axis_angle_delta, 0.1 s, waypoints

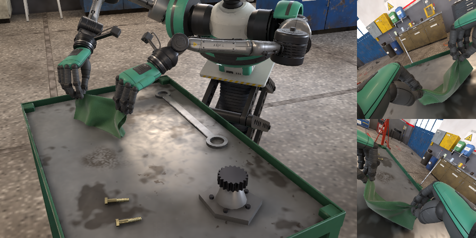R 706 -244 919, 28 23 -93, 95 4 30, 0, tips 15 44 123, 21 56 126, 4 56 125, -13 50 122, -28 52 109. L 723 -97 919, 20 -31 -93, -89 33 -31, 0, tips 15 -38 125, 19 -51 126, 5 -48 125, -12 -47 122, -28 -49 109. Camera 1445 425 1357, -79 -38 -48, -44 90 -1

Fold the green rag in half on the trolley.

right position: -1.9 -0.2 -1.3; rotation: 0.64 0.64 0.43 2.3; thumb: 0.1 1.0 -0.4; index: -0.1 -1.0 -0.3; middle: 0.0 -0.3 -0.1; ring: 0.0 0.2 0.0; little: 0.0 0.1 0.0
left position: -1.7 0.7 -1.2; rotation: 0.44 -0.07 0.90 2.9; gripper: 0.0; thumb: 0.3 -2.6 -1.1; index: 0.0 1.7 -0.7; middle: 0.0 0.5 -0.2; ring: 0.0 0.0 0.0; little: 0.0 0.0 0.0
